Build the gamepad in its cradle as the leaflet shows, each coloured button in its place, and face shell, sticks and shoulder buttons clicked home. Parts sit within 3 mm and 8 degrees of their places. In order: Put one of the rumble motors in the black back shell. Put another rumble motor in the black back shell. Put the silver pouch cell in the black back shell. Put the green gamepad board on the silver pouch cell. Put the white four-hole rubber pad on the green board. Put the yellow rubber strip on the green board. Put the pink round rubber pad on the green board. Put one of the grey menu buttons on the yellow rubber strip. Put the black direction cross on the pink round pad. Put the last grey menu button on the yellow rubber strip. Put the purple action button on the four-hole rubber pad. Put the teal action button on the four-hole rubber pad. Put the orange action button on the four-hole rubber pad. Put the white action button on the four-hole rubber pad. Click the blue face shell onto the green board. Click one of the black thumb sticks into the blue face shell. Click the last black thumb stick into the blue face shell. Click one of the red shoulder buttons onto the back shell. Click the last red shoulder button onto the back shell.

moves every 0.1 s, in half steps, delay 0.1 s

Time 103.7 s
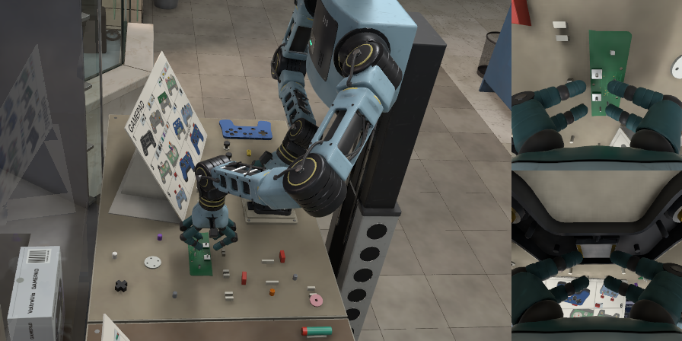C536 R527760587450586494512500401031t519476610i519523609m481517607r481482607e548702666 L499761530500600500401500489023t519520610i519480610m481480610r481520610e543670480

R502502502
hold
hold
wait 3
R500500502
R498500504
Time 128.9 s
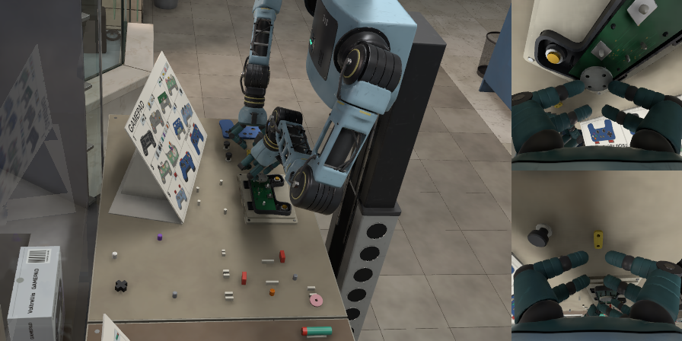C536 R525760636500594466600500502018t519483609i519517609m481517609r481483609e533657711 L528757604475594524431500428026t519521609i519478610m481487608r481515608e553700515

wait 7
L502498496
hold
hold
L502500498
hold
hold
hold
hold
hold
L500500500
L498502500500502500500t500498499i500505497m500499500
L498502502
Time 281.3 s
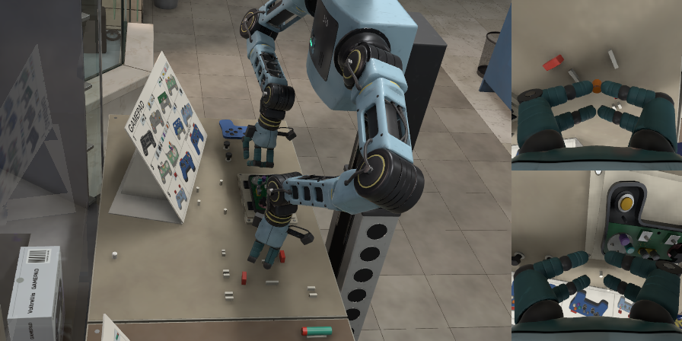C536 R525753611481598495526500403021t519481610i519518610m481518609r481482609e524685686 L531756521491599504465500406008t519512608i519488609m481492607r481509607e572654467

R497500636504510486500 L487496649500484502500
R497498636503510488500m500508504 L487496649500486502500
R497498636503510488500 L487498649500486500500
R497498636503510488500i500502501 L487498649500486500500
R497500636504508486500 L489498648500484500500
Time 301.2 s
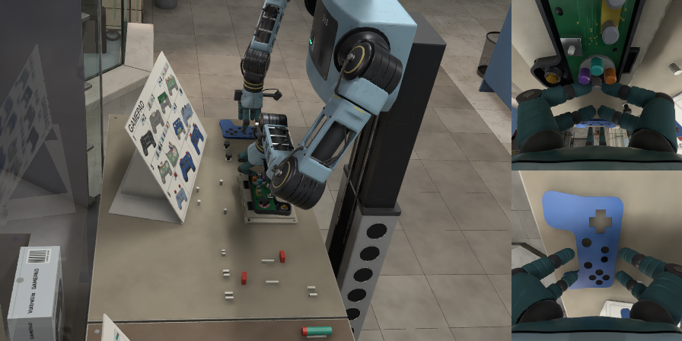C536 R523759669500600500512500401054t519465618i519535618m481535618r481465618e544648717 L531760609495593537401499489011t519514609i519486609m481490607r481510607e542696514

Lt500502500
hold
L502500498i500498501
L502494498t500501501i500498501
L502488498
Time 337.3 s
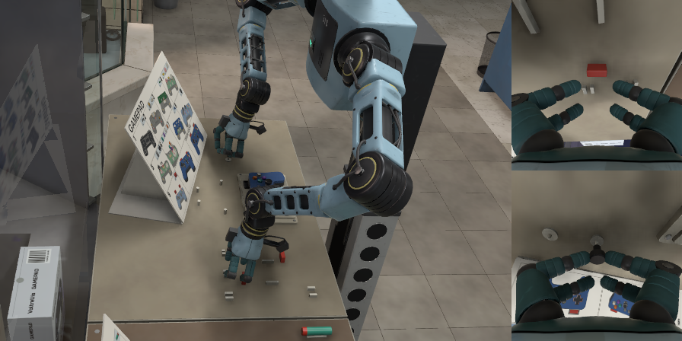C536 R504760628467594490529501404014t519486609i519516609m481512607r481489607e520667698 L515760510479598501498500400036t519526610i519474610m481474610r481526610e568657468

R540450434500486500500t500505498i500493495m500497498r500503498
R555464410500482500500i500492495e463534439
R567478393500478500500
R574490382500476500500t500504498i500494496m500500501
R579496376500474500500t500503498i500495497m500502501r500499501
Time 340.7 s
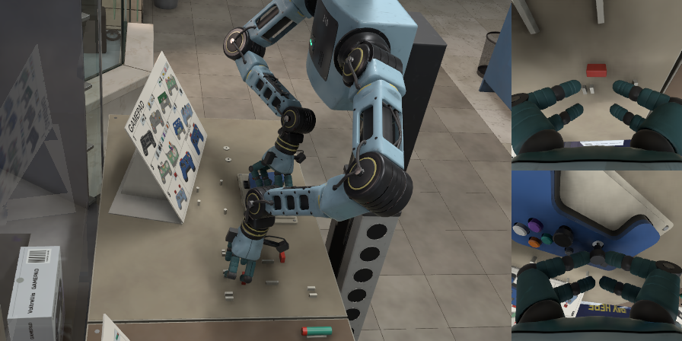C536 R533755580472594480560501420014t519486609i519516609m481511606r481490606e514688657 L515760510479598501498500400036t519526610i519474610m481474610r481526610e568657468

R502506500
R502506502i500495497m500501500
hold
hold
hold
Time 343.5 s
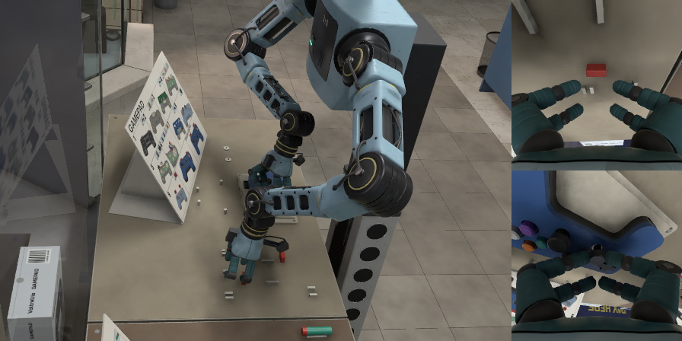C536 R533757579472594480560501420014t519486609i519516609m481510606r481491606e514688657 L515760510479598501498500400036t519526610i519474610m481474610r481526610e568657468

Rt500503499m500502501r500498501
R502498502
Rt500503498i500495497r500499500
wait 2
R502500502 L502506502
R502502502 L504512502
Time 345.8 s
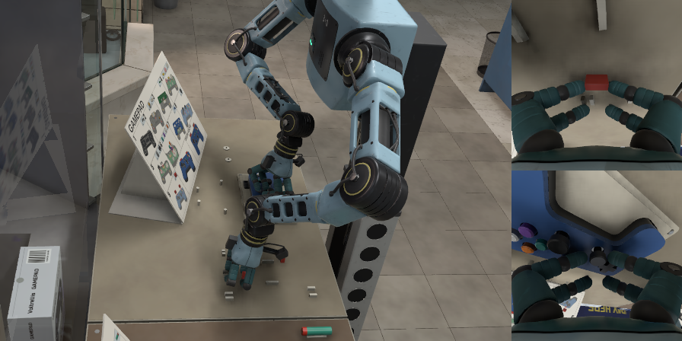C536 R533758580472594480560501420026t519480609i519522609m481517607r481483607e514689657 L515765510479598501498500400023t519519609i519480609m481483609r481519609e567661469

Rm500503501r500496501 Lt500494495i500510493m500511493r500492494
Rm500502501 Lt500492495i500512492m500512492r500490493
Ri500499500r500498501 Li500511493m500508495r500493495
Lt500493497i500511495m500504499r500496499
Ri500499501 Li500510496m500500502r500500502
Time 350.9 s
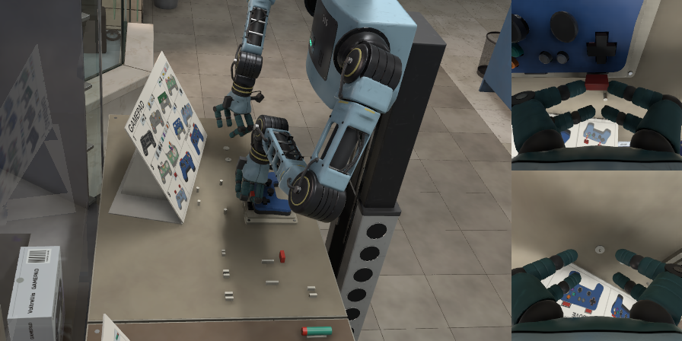C536 R509754648486598490560501420044t519470614i519530614m481530614r481470614e530651711 L520757575480598498510500401022t519519609i519481609m481491607r481514607e551695503

Lt500499500i500503499m500498501r500502501
Lt500498500
Lt500498499i500504498m500500499r500499500
Lr500499500
hold
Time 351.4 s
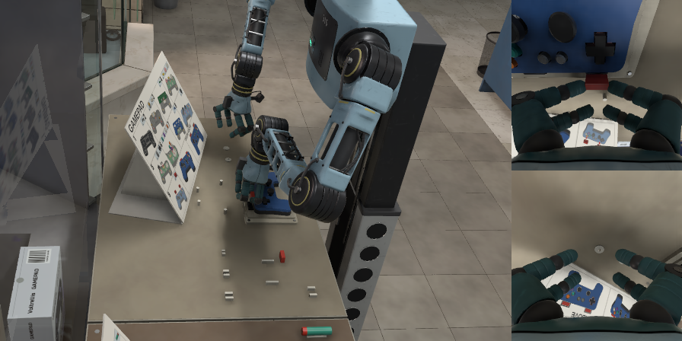C536 R509754648486598490560501420044t519470614i519530614m481530614r481470614e530651711 L520757575480598498510500401022t519519609i519481609m481489607r481516608e551695503

Lm500500501
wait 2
L500506498500498502500
L500512498r500501500
L502516498i500503498
L502516498502498500500
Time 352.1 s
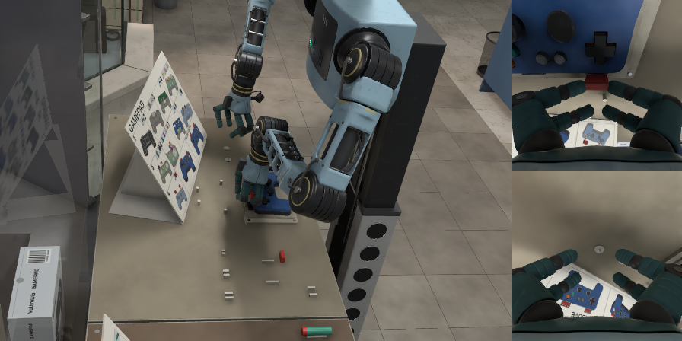C536 R509754648486598490560501420044t519470614i519530614m481530614r481470614e530651711 L520758575479598497511500401022t519519609i519481609m481489608r481515608e551695503

L502514500
L502514498
L502512500i500504498m500500499
hold
L502506500r500499500
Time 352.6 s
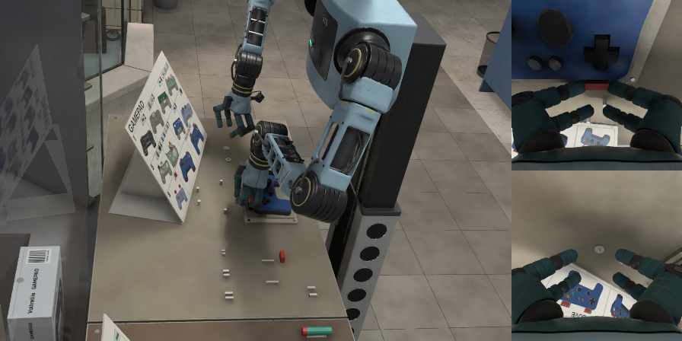C536 R509754648486598490560501420044t519470614i519530614m481530614r481470614e530651711 L520761575479598498512500401022t519519609i519481609m481489608r481516608e552695503

L502506498t500497499
L502506498i500505498m500501500
L502508498
L502508498
L502508498t500498499i500504498m500499500r500501500
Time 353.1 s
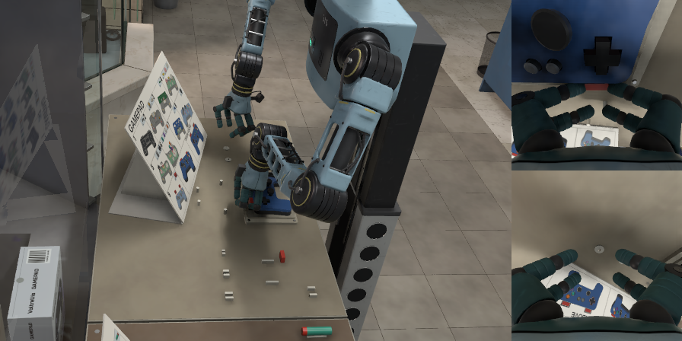C536 R509754648486598490560501420044t519470614i519530614m481530614r481470614e530651711 L520762575479598498512500401022t519519609i519481609m481490607r481515608e552695503

L502510498i500503499m500499501
L502510498m500498501r500502500
hold
Li500504499m500501500r500499500
L502502498t500497499i500505498m500502499r500497499
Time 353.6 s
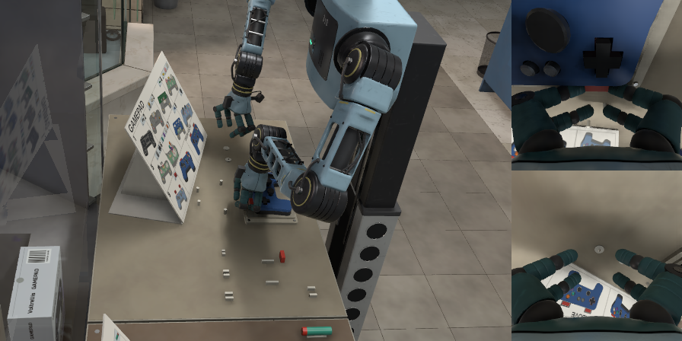C536 R509754648486598490560501420044t519470614i519530614m481530614r481470614e529651711 L520763575480598498512501401021t519519609i519481609m481488608r481517608e552695504

L502498498t500496498i500506498m500503498r500496498
L502494498r500498499
L502490498i500505498m500501499
Lt500497499m500499501r500501501
Lt500498499i500504498r500502501
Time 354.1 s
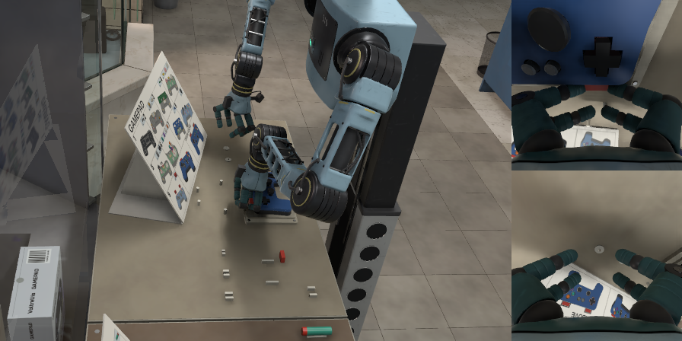C536 R509754648486598490560501420044t519470614i519530614m481530614r481470614e530651711 L520762575479598498512500401021t519519609i519481609m481491606r481514607e552695503

Lm500498501
L502498498t500498499i500503499m500498501r500502501
Li500502499r500502501
Li500503499
Lr500501500
Li500504498m500501500r500499500
Lt500497498r500499499
Li500505497m500501499r500498499
hold
Li500504498
L502500498t500498499r500501500
L502504498
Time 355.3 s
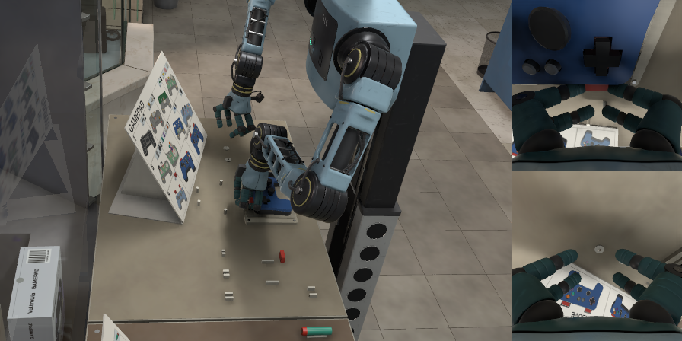C536 R509754648486598490560501420044t519470614i519530614m481530614r481470614e530651711 L520762575479598498512500401022t519519609i519481609m481490607r481515607e552695503

Lt500499499i500502499r500501500
Lt500500499i500500499r500499500
L502500500t500502500i500498500m500498500r500501500
Lt500504500i500496500m500495500r500504500
Lt500505501i500494501m500488501r500507501
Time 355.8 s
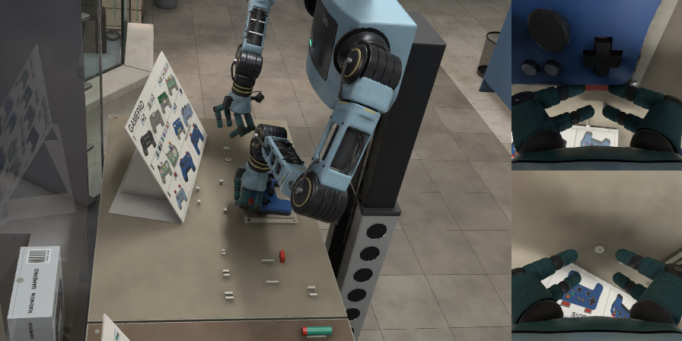C536 R509754648486598490560501420044t519470614i519530614m481530614r481470614e530651711 L520763575479598498512500401025t519520609i519479609m481489607r481516607e552695503

Lt500504500i500494500r500507501
Lt500501499m500491501
Lt500500499i500497500m500495501r500503501
L502498498i500499500
L502492498i500500501
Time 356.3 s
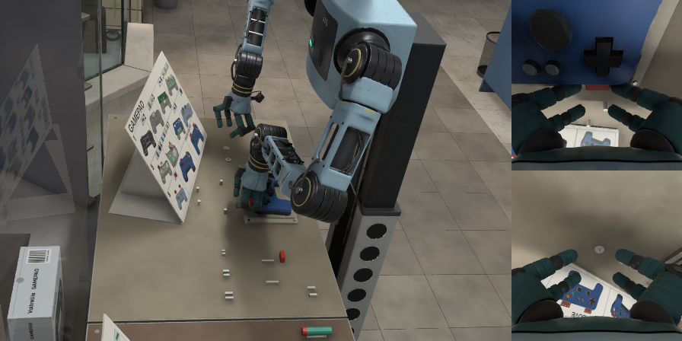C536 R509754648486598490560501420044t519470614i519530614m481530614r481470614e530651711 L520763575479598498512500401033t519524609i519475610m481477608r481523609e552695504

L502482498i500500501
L502472498i500501500
L502468496i500501499
L505470493i500501499
L508478479
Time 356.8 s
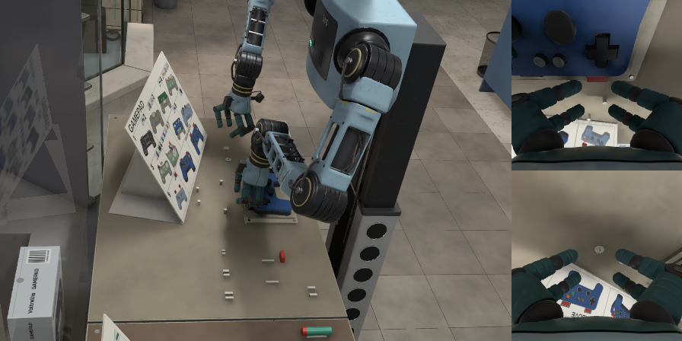C536 R509754648486598490560501420044t519470614i519530614m481530614r481470614e530651711 L520758574479598498512500401033t519524609i519475609m481476609r481524609e552695502

L517486460
L528494435t500502502i500498501m500498502r500503502
L541498408
L549500391r500502501
L552498381
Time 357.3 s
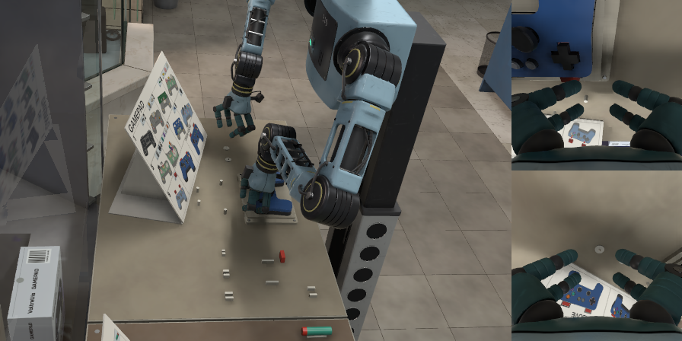C536 R509754648486598490560501420044t519470614i519530614m481530614r481470614e530651711 L526756561479598498512501401036t519526610i519474610m481475610r481526610e558688490

L552498379
L552500377498502500500
L549502385
L544502398
L535506419
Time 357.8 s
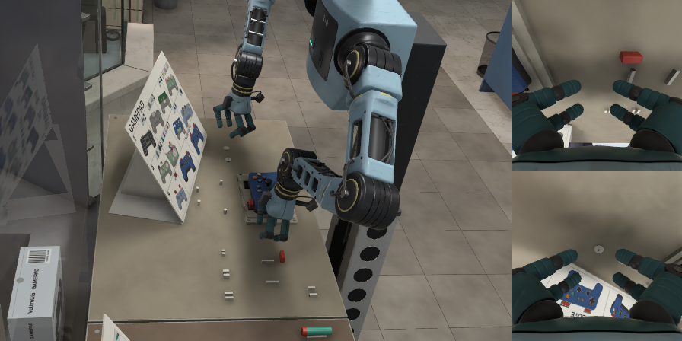C536 R509754647486598490560501420044t519470614i519530614m481530614r481470614e530651711 L536756537479598498511500401036t519526611i519474610m481474611r481526610e569669473

L524512444
L516516468
L508514485
L505510494
hold
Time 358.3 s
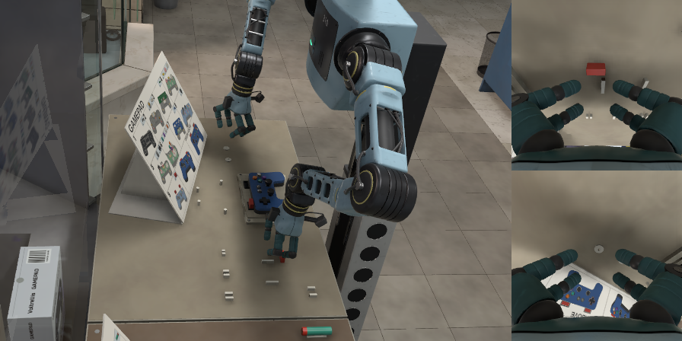C536 R509753647486598490560501420044t519470614i519530614m481530614r481470614e530651711 L539759529479598498511500401036t519526611i519474610m481474611r481526610e572664470

hold
hold
L502500500
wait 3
L502508500
L502514502500498500500
L502522502
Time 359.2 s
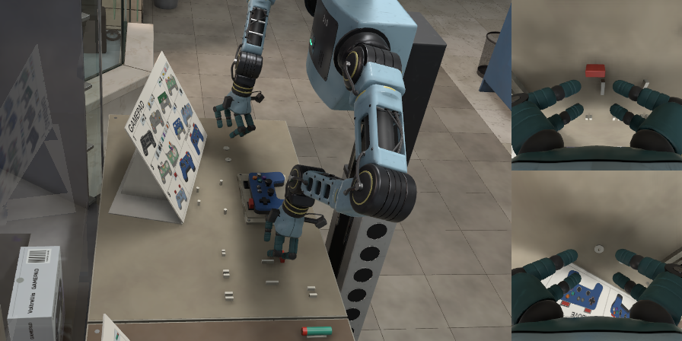C536 R509754647486598490560501420044t519470614i519530614m481530614r481470614e529651711 L539759529479598498511500401036t519526611i519474610m481474611r481526610e572664470

L502524502
L502524502
L502520500
L502516500
hold
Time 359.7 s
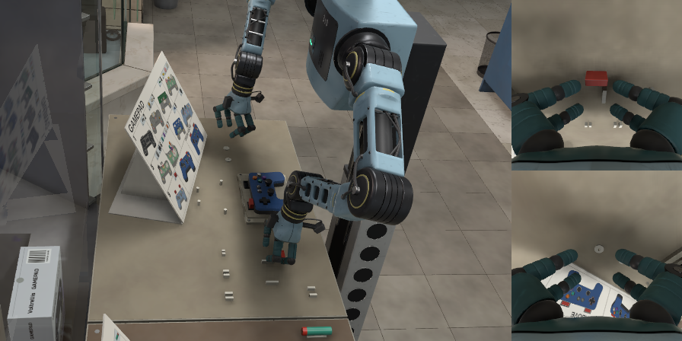C536 R509754647486598490560501420044t519470614i519530614m481530614r481470614e530651711 L539764530479598497512500401036t519526611i519474610m481474611r481526610e572667472

hold
L502502500
Lt500496499i500505499m500504499r500495499
Lt500499499i500502499m500501499r500498499
Lt500497498i500506497m500505497r500494497
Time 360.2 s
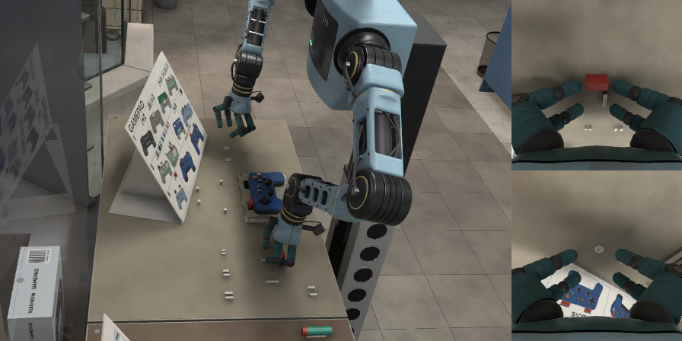C536 R509754647486598490560501420044t519470614i519530614m481530614r481470614e529651711 L539766530479598497512500401031t519524610i519476610m481476610r481524610e572668472

Lt500494499i500506499m500506499r500494499
Lt500495500i500505500
Lt500495500i500504500m500504500
Lt500499498i500503498m500502498r500498498
Lt500496496i500507495m500506496r500494496
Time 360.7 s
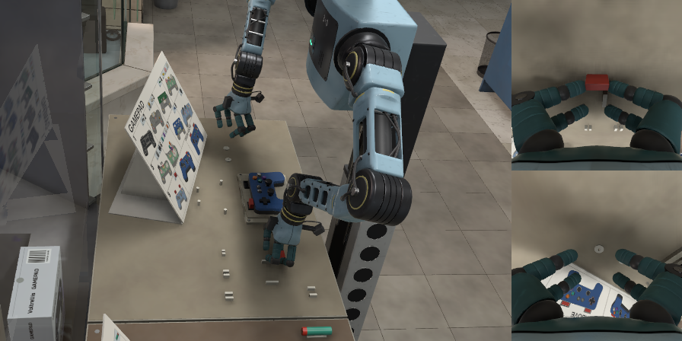C536 R509754647486598490560501420044t519470614i519530614m481530614r481470614e529651711 L539766530479598497512500401023t519519609i519481609m481482608r481518608e572668472

Lt500493494i500512492m500510493r500490493
Lt500493496i500511493
Lt500492497i500512494m500507497r500493497
Lm500503500r500497500
Li500511494m500500501r500499501
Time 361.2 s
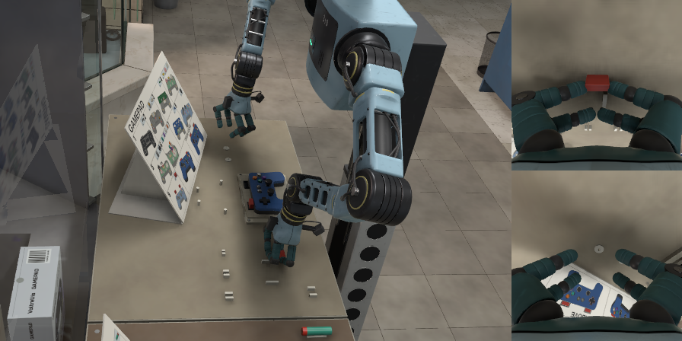C536 R509754647486598490560501420044t519470614i519530614m481530614r481470614e529651711 L539766530479598497512500401020t519518608i519482608m481492603r481507603e572668472

Lt500494497i500509494m500498502r500502502
Lt500496498i500507496m500496503r500504503
Lt500497499i500505498m500495504r500506504
Lt500498499i500504498m500495503
L502498500t500498499m500496502r500504502
L504496500
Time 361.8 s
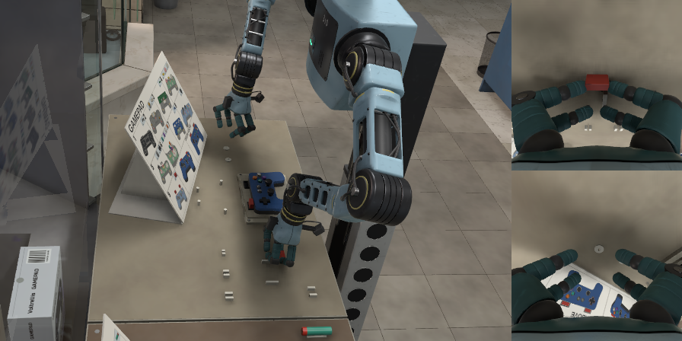C536 R509754647486598490560501420044t519470614i519530614m481530614r481470614e529651711 L539766530479598497512500401022t519519609i519482609m481487607r481513607e572668472

L504494500t500496499i500506497m500500499r500500499
L502488500t500495497i500508495m500502498r500497498
L499478506m500503498
L496462516t500495497
L490452539e486506502
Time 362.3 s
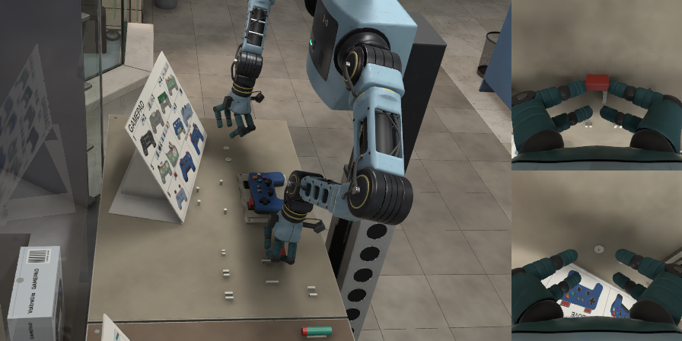C536 R509754647486598490560501420044t519470614i519530614m481530614r481470614e529651711 L539763530479598497512500401021t519519609i519482609m481488606r481512606e572667472

L483450564t500496498i500507496e474530517
L473456592m500499501r500501501
L467466615i500506496
L463478631t500497499i500506497m500498501r500502501
L460486636
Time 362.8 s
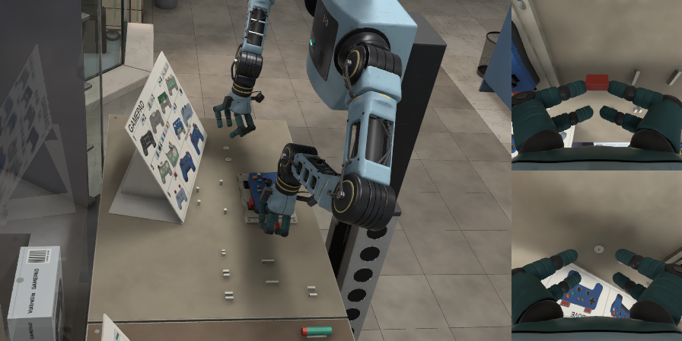C536 R509753647486598490560501420044t519470614i519530614m481530614r481470614e529651711 L533754549480598497512500401021t519519609i519482609m481488606r481512606e564679480

L458492638
L458496638500502502500
L458496638t500496498
L458496638m500501500r500499500e443550630
L461496632
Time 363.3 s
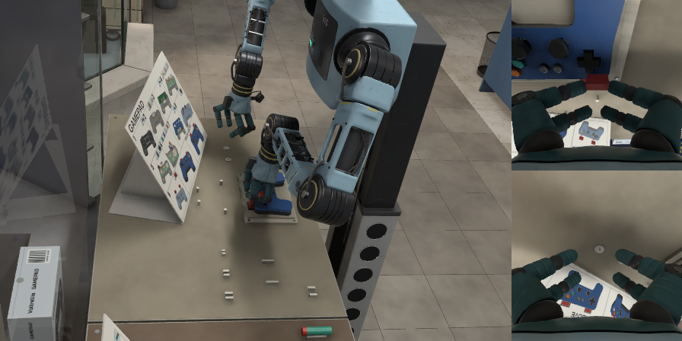C536 R509754648486598490560501420044t519470614i519530614m481530614r481470614e529651711 L524754578479598497511499401021t519519609i519482609m481487606r481513606e553696505

L464496621
L473496598502502500500
L480496570
L489498541
L496502518m500499500r500501500
